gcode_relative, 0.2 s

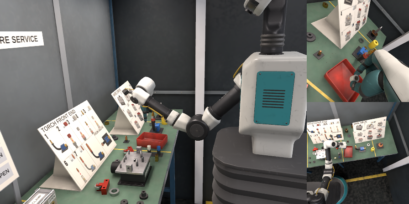R 544 -316 167, 0 1 -100, 33 -95 -1, 5, tips 15 31 124, 16 58 126, 6 45 63, -10 43 56, -22 41 51. Base. Camera 77 815 600, 33 -90 -27, -94 -34 -4

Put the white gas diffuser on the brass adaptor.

G91 G1 X0.0 Y0.0 Z0.0 A0.0 B0.0 C0.0 S0.0
M100 (base) 13.8 -10.7 -1.4
